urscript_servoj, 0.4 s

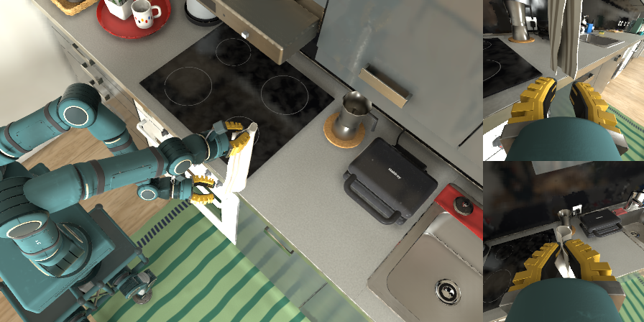R joints -95 14 -111 114 164 4 8, 580 -345 1283, 92 -20 -34, -21 -98 1, 1. L joints -35 67 8 108 0 -63 153, 506 -297 953, 70 -70 -14, -71 -70 -7, 23. Torso joints 98. Camera 170 -710 2226, 34 30 -89, 71 -71 3
servoj([-1.6597, 0.2447, -1.9338, 1.9911, 2.8638, 0.0777, 0.1449]) # right
rq_move(253) # right
servoj([-0.6184, 1.1739, 0.1342, 1.8844, 0.0061, -1.1011, 2.6772]) # left
rq_move(188) # left
set_torso([0.098])

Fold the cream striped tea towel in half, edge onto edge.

rq_move(193) # left
